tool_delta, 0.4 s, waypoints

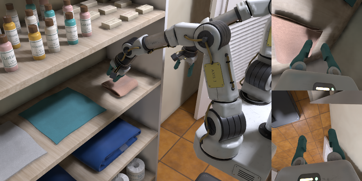R 212 642 1060, -15 98 12, -77 -19 61, 56. L -99 621 980, -45 84 31, -69 -55 48, 22. Camera 1566, 0 58 81, 100 0 0

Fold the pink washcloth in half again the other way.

R500500500 L519505480495496506500
